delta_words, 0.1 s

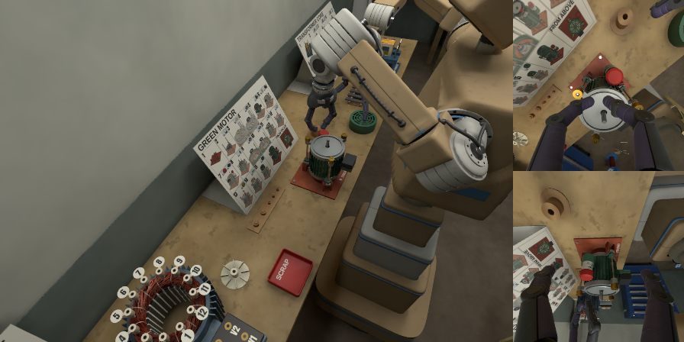R 255 681 845, -30 84 -45, 83 0 -56, 126, tips 0 -75 146, 0 74 147. L 150 660 746, 0 100 0, 95 0 31, 12, tips 0 15 146, 0 -14 147. Base. Camera 862, -7 76 65, 100 9 0

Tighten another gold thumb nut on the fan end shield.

R right 0 close 1t500500500i500499500 L right 13 away 4 ccw 9 open 1t500499500i500500500 B500500500
